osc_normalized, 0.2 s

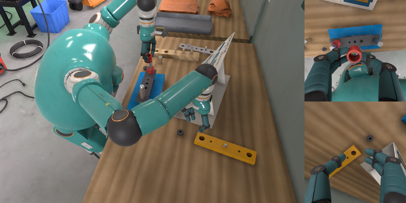R 490 -321 133, 0 0 -100, -43 90 0, 45, tips 0 -32 146, 12 31 147, -12 30 147. L 315 -32 254, 0 0 -100, -36 -93 0, 27, tips 0 22 145, 12 -23 146, -12 -23 146. Base. Camera 310 -838 784, 2 70 -71, 100 -4 -1

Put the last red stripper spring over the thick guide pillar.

[0.000, 0.000, 0.000, 0.000, 0.000, 0.000, 0.27, 0.000, 0.000, 0.000, 0.000, 0.000, 0.000, 0.000, 0.000, 0.000, -0.093, -0.269, -0.003, 0.000, 0.000, 0.000, 0.80, 0.000, 0.000, 0.000, 0.000, 0.000, 0.000, 0.000, 0.000, 0.000, 0.000, 0.000, 0.000]
